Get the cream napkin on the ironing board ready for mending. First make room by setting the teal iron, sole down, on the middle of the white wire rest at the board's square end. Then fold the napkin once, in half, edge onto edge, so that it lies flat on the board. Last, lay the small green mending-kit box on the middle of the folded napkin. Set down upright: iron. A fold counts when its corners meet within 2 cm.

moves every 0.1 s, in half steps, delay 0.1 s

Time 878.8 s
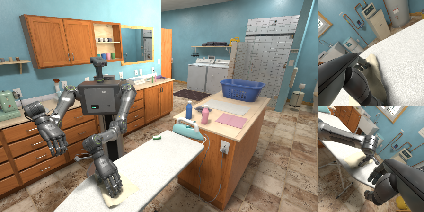C521 R364634435498600495590500456028t518533648i525578649m504578649r485579645l467581630e312632505 L428679415504600501429502570114t519512646i525377649m505376649r485374645l467379623e424643517

L497510500
L493510496499500501500
L489510492497500503500
L484510487494500503500i501500500m502501501
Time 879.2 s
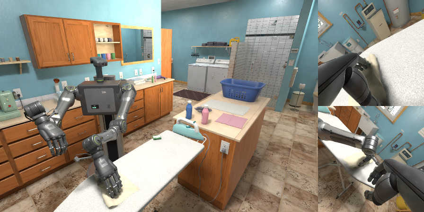C521 R364634435498600495590500456028t518533648i525578649m504578649r485579645l467581630e312632505 L427679414503600501428502570114t518512646i525374648m504376649r485374645l467379623e424642517

L480510483493500504500
L479510482494500506500
L477510480494500506500t506498501i500501500
L477510480494500506500m502501500
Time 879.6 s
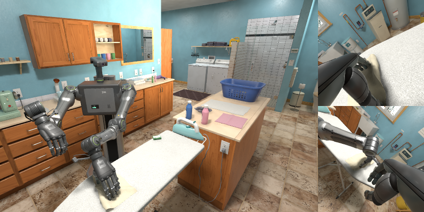C521 R365634435498600495590500456028t518533648i525578649m504578649r485579645l467581630e312632505 L425679411501600498428503570114t517511646i526374648m504376649r485374645l467379623e423640516

L477510480494500506500t505498501i500501501
L479508485
L480508486496500504500m502500501
L483508492
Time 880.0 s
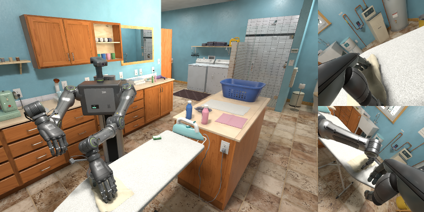C521 R364634435498600495590500456028t518533648i525578649m504578649r485579645l467581630e312632505 L422679407499600495428503570114t517511646i525375648m505376649r485374645l467379623e420634514

L486508495497500503500
L492508500497500503500m501501500
hold
hold
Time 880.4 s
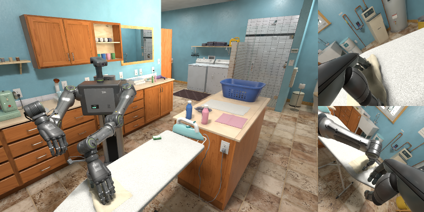C521 R364634435498600495590500456028t518533648i525578649m504578649r485579645l467581630e312632505 L420679405498600494428503570114t518511646i525376648m505375649r485374645l467379623e419630513

hold
L497508506
Lm500502500
hold
hold
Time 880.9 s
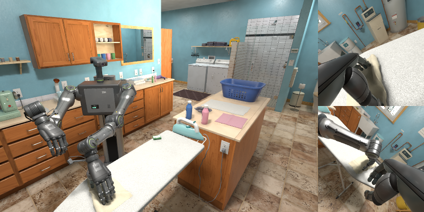C521 R364634435498600495590500456028t518533648i525578649m504578649r485579645l467581630e312632505 L420679405497600494428502570114t518511646i525376648m505375649r485374645l467379623e419630513

Lm500502501
hold
hold
hold
hold
hold
hold
Lm501502501
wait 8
L500510508
L503510514501500499500
L507510521503500497500m501503500
